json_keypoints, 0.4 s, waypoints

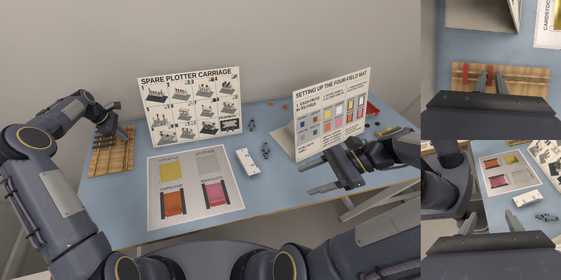R 295 -305 170, -1 73 -68, 100 0 -1, 65. L 615 349 41, 6 -36 -93, -99 -16 0, 20. Base. Head -3 50. Camera 50 -4 665, 64 -3 -77, -5 -100 0
{"right": {"points": [295.3, -393.2, 251.7, 252.2, -305.3, 170.4, 336.9, -305.3, 169.6]}, "left": {"points": [607.9, 391.9, 152.9, 595.5, 345.5, 41.1, 635.1, 351.9, 41.2]}, "base": [0.0, 0.0, 0.000], "head": [-0.054, 0.871]}

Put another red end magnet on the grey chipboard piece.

{"right": {"points": [295.0, -393.3, 251.6, 252.0, -305.3, 170.4, 336.7, -305.3, 169.7]}, "left": {"points": [605.8, 400.0, 136.7, 594.8, 346.8, 27.8, 634.3, 353.5, 27.9]}, "base": [0.1, 0.1, 0.000]}
